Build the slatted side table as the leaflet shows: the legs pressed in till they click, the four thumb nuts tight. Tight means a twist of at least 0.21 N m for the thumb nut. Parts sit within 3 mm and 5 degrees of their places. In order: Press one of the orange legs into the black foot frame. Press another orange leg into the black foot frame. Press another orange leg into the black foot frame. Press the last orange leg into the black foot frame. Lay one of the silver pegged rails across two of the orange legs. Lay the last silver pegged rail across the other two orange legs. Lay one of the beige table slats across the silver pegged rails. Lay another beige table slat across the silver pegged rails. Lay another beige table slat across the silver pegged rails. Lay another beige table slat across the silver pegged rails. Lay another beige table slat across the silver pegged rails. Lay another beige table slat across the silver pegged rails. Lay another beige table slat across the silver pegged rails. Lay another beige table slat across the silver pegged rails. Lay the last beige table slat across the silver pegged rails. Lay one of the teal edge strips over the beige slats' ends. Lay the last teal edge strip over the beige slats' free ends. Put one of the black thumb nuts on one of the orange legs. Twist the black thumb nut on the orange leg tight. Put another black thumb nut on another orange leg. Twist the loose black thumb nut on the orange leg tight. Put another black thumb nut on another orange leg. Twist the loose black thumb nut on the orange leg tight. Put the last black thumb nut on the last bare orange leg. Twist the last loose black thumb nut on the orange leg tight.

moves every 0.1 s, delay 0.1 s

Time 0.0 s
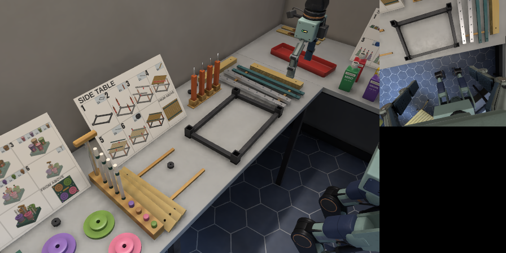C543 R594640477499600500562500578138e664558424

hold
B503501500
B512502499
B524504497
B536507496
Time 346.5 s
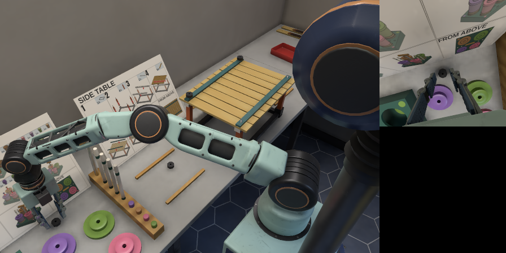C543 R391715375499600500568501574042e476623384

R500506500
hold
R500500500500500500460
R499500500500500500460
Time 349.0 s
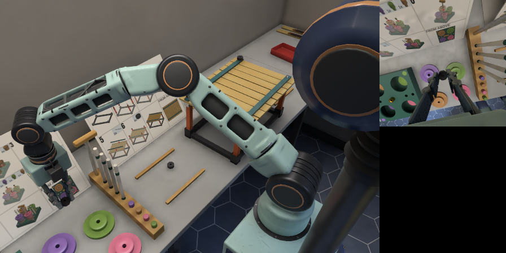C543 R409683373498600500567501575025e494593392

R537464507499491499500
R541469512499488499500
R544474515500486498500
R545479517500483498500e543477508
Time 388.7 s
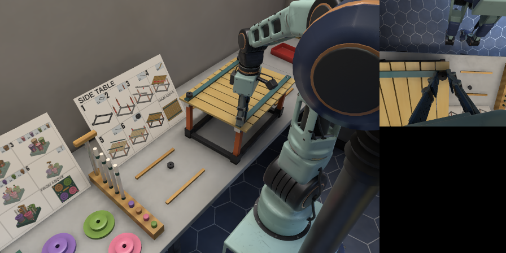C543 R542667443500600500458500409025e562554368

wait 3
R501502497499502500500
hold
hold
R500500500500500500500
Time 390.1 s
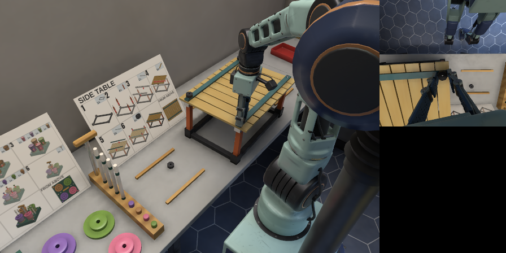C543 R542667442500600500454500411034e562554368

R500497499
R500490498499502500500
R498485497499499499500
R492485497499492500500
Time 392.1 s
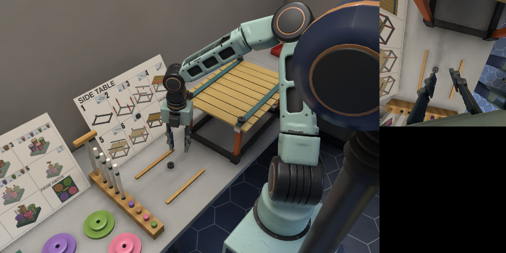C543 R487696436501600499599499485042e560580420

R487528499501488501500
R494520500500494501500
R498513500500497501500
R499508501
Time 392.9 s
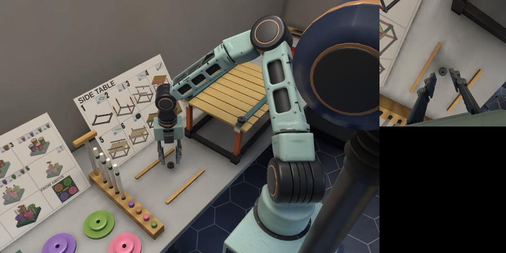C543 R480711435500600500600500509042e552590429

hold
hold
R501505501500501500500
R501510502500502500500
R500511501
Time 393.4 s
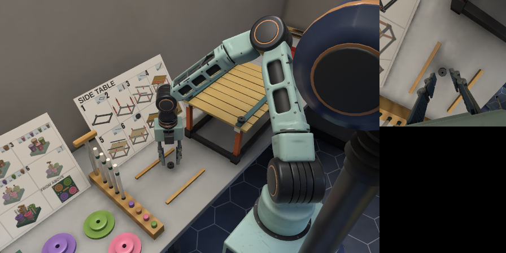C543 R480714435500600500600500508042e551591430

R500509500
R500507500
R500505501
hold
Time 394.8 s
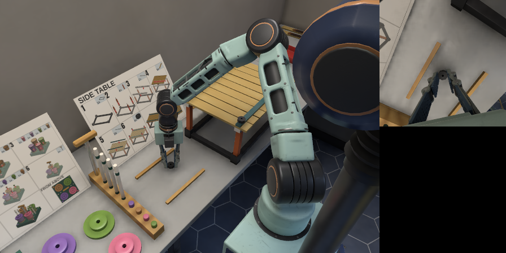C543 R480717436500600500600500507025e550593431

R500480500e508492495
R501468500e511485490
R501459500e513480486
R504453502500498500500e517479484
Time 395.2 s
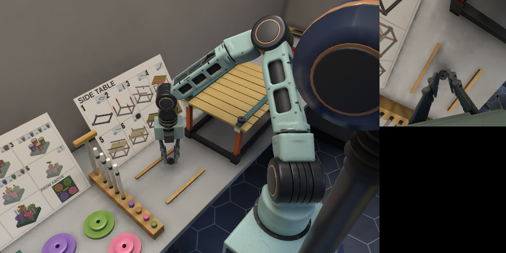C543 R480709436500600500600500507025e553589428

R508450505500495499500e521480483
R514452509500492499500e524484484
R520453513500489499500e528487485
R526458517499485500500
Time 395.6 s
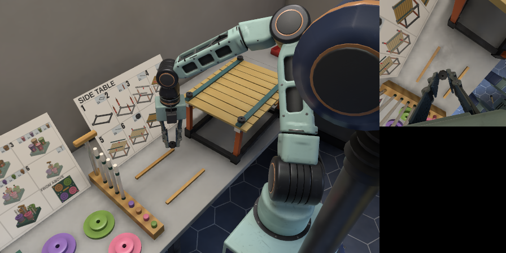C543 R484688438500600501599500514025e562580421

R531463520499482500500
R536469523499479499500
R539473524500478499500e534505496
R540478526500477499500e534509498
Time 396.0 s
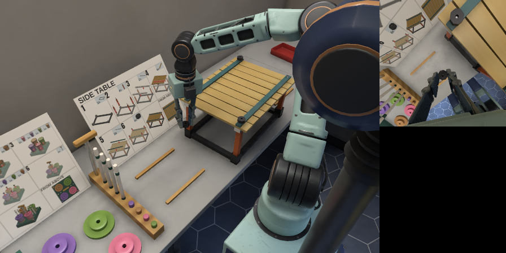C543 R497671446499600500592501540025e577577415

R542480527500476499500e532511498
R543483527500475499500e531513499
R543486528500475499500e529514500
R544489528500475499500e527516500
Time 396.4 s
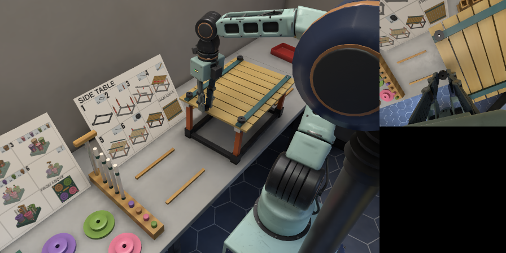C543 R517661458499600500569501573025e595583414

R544490528500475499500e525516500
R544491528500475499500e522517501
R545492528500474499500e521517501
R545494528501474499500e519518501
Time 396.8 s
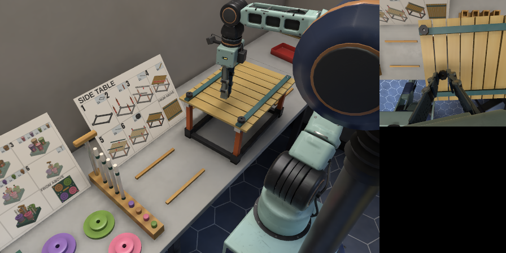C543 R533657469499600499541501591025e603589414

R545494528501474499500e516517501
R545496528500474499500e513517503
R544497528500474499500e511516504
R544498528501474499500e509515504
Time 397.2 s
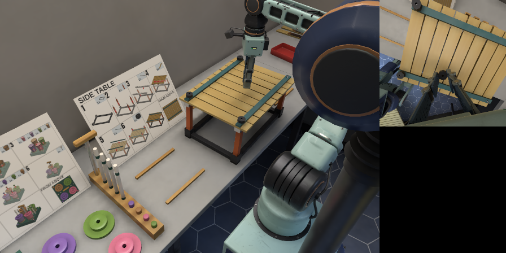C543 R553655481500600499503501600025e611597415

R544499528501474499500e507515504
R544500528501474499500e502508504
R544500528501474499500e498503504
R543500528501475499500
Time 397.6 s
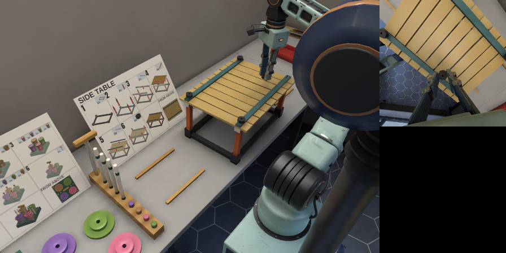C543 R573654493500600499464501593025e613603417

R543501528501475499500
R539502525501478499500
R530503520501482499500
R520504514501487499500
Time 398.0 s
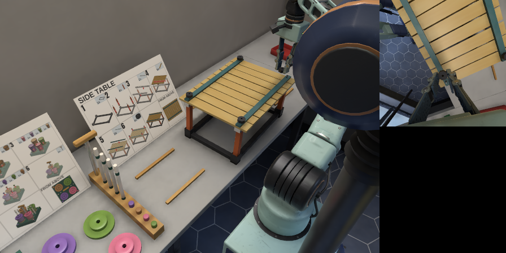C543 R591654505499600499434500575025e611606422

R512506509501492499500
R507505505501496499500
R502504502
R500502501
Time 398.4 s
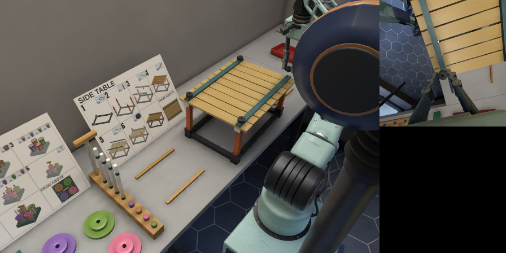C543 R598656509500600500424500565025e609608424

hold
hold
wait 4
R502506504
R504512507
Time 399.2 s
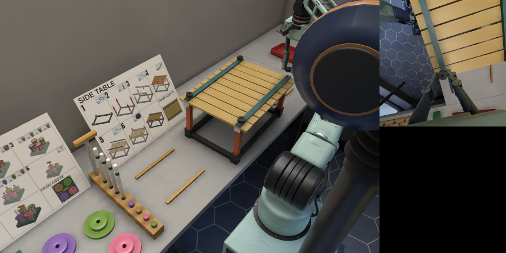C543 R598657509500600500424500565025e609608424

R504514507e499510507
R503511505e501510504
R502509503
R501508501
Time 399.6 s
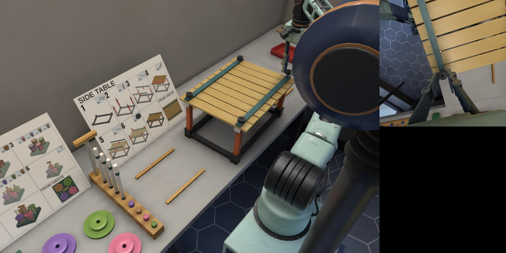C543 R599662512500600500424500565025e609612426

R500507500
R500507500
hold
hold
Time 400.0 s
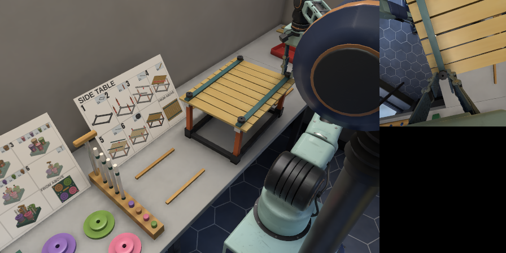C543 R599665512501600500424501565025e610613426

hold
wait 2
R499502501500510500500
R499502501500523501500
R499502501501537501500
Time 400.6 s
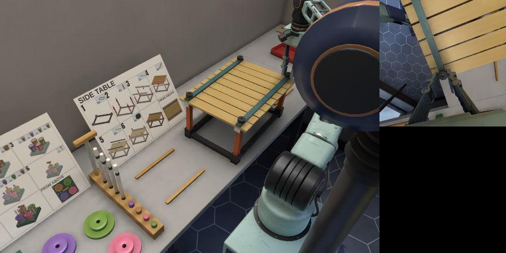C543 R599665512501600500431501573025e609613426

R499502501501547500500e501498499
R500502501500551501500
R500502501500552501500
R499502500501553500500e501496498
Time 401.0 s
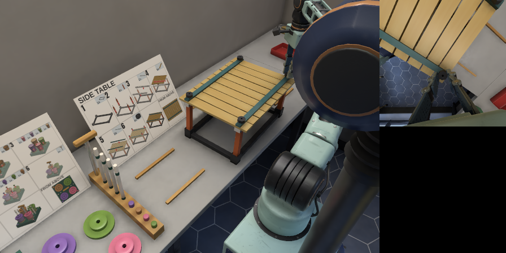C543 R599665512500600500493500600025e609612426

R499502500501553500500
R500502500500553501500
R500502500500552501500e499498500
R499502500500553500500
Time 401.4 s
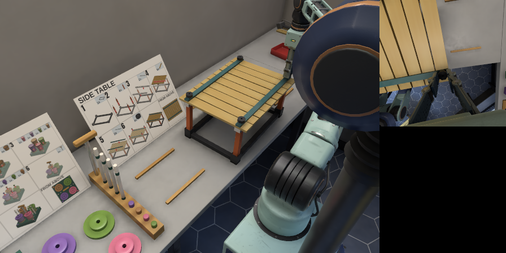C543 R599665512500600500566500575025e608610425

R499502500500552500500
R499502500500552501500e500497499
R499502500500552500500
R499502500500552500500
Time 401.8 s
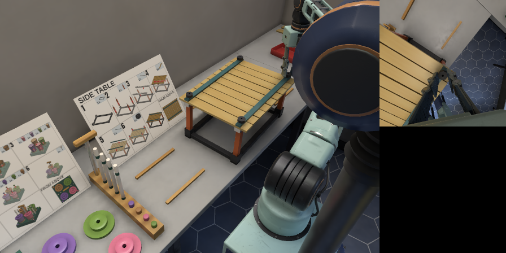C543 R599665512500600500600500507025e607608425

R499503500501553500500e501497498
R499503500500554500500
R499503500500552501500
R498503500500552501500
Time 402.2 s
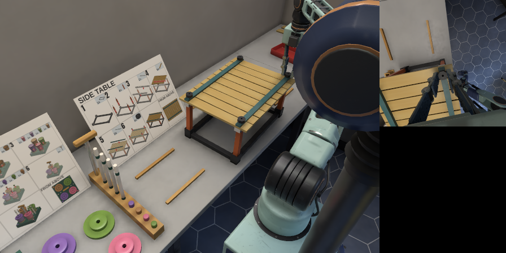C543 R600665512501600500576500434025e606606425

R498503500500553501500e498496499
R498503500500552500500
R498503500500553500500e498496499
R498503500500552501500
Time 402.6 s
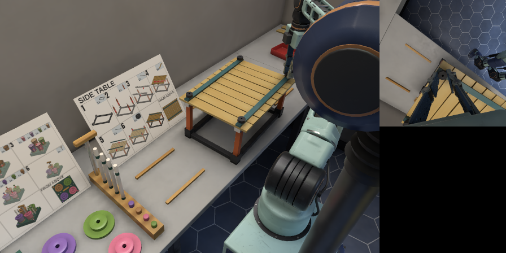C543 R600665512501600500498500400025e605603424

R498503500500554501500
R498503500500553500500e497496499
R498503500500551500500
R498503500500541500500
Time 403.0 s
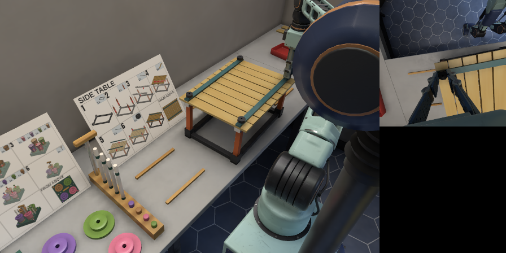C543 R600665512500600500434500425025e603601424

R498503500500529500514
R499503500500516500509
R499503500500506500500
hold
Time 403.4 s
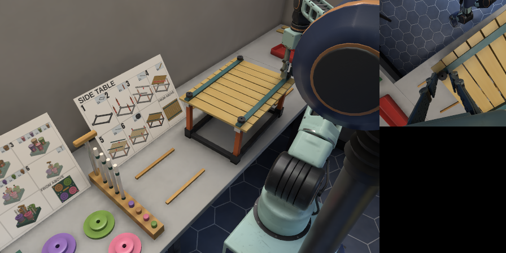C543 R599666512500600500412500453034e602600424

R500499500500498500500
R500500500500489500500
R500500500500477500500e504504500
R500500500500463500500
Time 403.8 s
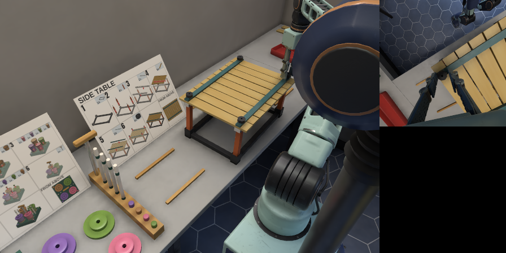C543 R599666512500600500417500444034e602600424

R500500501500453500500
R500500500500448500500e506507501
R500500500500446500500
R500500500500446500500
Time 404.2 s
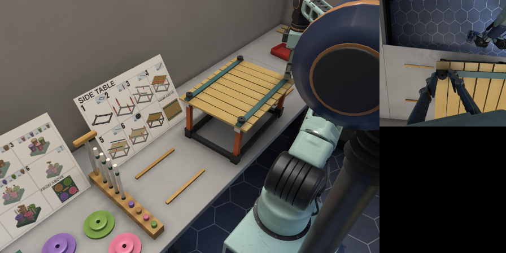C543 R599666512500600500474500403034e604602424

R500500500500448500500e504506501
R500500500500447500500
R501500500500447500500
R500500500500447500500e504507502
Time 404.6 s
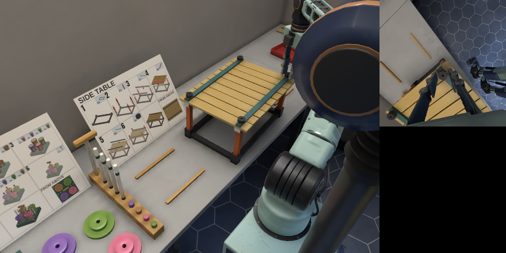C543 R599666512500600500551500414034e606604424

R500500500500447500500
R500500500500448500500
R500500500500447499500e503506502
R500500501500447499500
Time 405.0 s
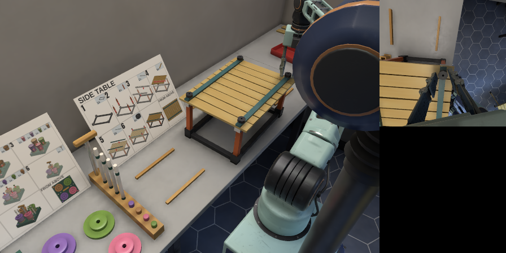C543 R599665512500600501599500487034e608607424

R500500500499448500500
R500500500499447500500e501507502
R500500500500446500500
R500501500500446500500
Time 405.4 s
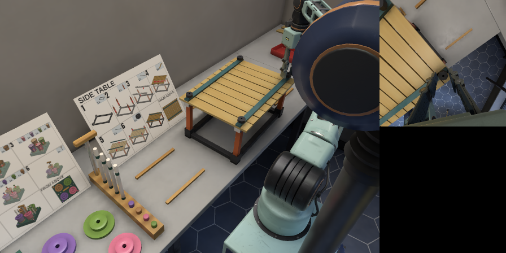C543 R599666512500600500579500562034e609610425

R500500500500447499500e502505501
R500500500500447499500
R500500500500447500500
R500499500500447500500e502505501
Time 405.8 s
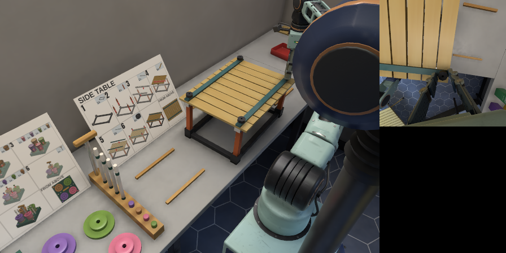C543 R599666512500600500521500598034e609611425

R500500500500447500500
R500501500500447500500
R500500500500448500500e501505501
R500500500500448499500
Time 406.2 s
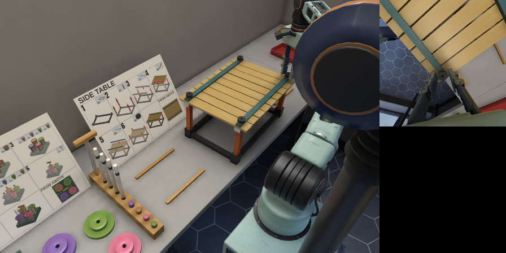C543 R599666512500600500444500583034e610612426

R500500501500448500500
R500499500500457500500e501504501
R500500500500470500500
R500501500500484500500
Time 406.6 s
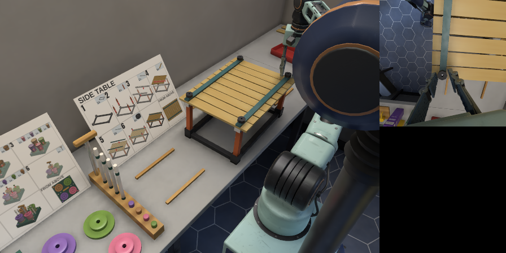C543 R599665512500600500404500529034e610614426

hold
hold
R500500500500500500466
hold
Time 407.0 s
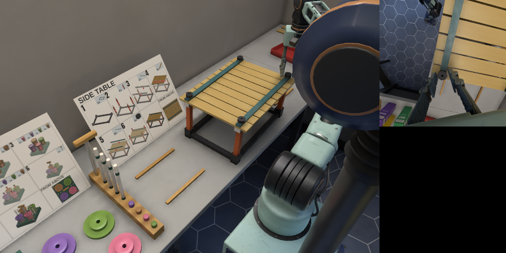C543 R599666512500600500402500520034e610615426

hold
hold
hold
hold
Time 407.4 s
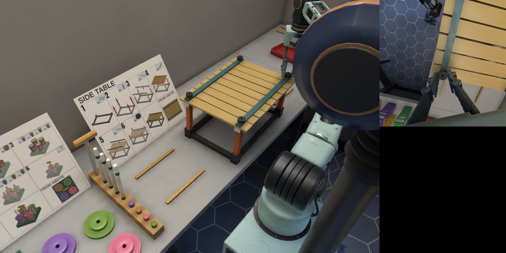C543 R599666512500600500402500520025e610615426

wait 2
R499500500500511500500
R499500500500524500500
R499500500500537500500
R499500500500547500500e500499499
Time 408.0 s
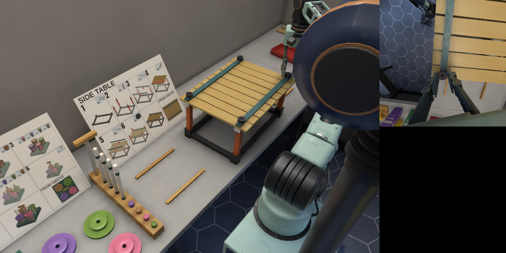C543 R599666512500600500407500537025e610614426

R499500500500552500500
R499500500500552500500
R499500500500551500500e499497499
R499500500500552500500
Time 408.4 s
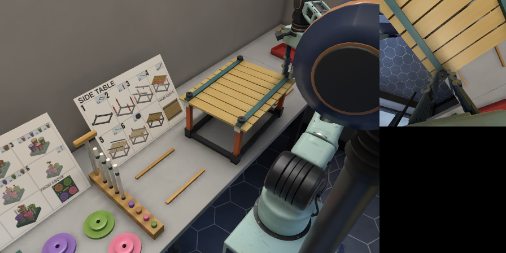C543 R599666512500600500457500590025e610612426

R499500500500552500500
R499500500500552500500e499498499
R499500500500552500500
R499500500500552501500
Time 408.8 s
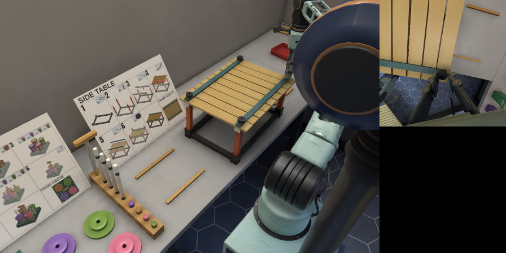C543 R599666512501600500534500594025e609611425

R499500501500552501500e498497499
R499500501500553500500
R499500501500552500500
R499501500501553500500e500496498
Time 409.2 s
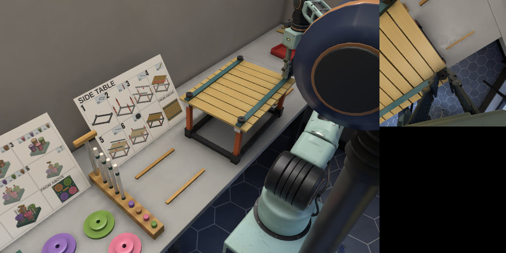C543 R599666512500600500590500543025e608609425

R499501500501552500500
R499501501500553501500
R499501501500553500500e497496499
R499501500500553500500
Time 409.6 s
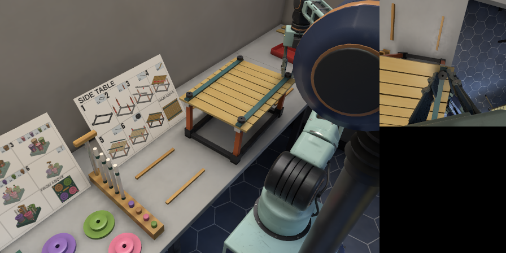C543 R599666512500600500594500466025e607607425

R499501500501552501500
R499501500500552500500e498496499
R499501500500553500500
R499501500500553500500
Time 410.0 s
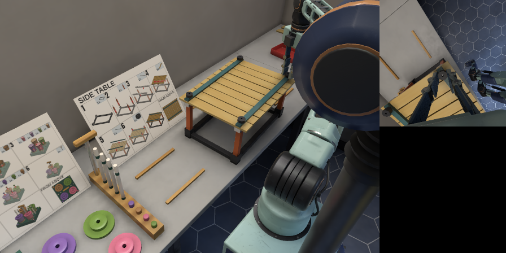C543 R599666512500600500541500409025e606604424

R499501500500552500500e498497498
R499501500500552500500
R499502500500553500500
R499502500500550500500
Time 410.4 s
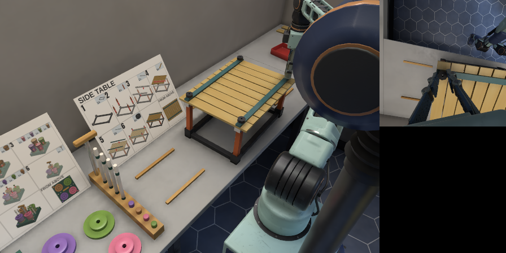C543 R599666512500600500464500407025e604602424

R499502500500542500500e499498498
R499502499500531500515
R499502499500517500509
hold
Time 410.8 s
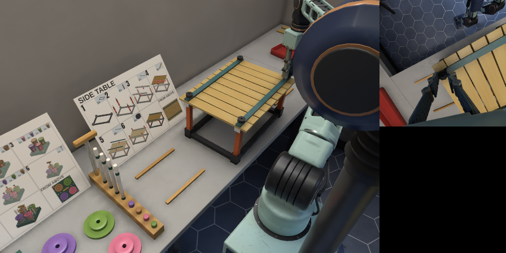C543 R599666512500600500415500448028e602601424

R501500500
R502499500500498500500
R501499500500489500500
R500500500500477500500
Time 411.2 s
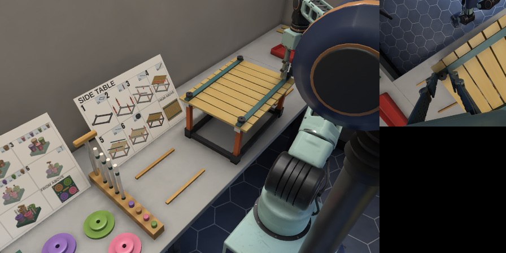C543 R599666512500600500414500449034e603601424

R500500500500463500500
R500500500500453500500e506506500
R500500500500448500500
R500500500500446500500
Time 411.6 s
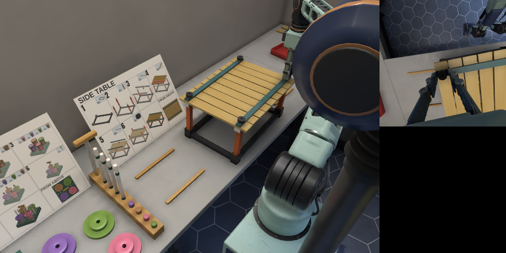C543 R599666512501600500450500413034e604602424

R500500501500447500500e504507501
R501500500500447500500
R501500500500447500500
R500500500500447500500e504507503
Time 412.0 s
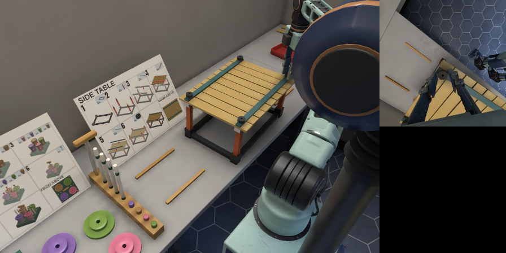C543 R599666512500600500528500404034e606604424

R499500500499448500500
R500500500500447500500
R500500500500447500500e503506501
R500500500500447500500
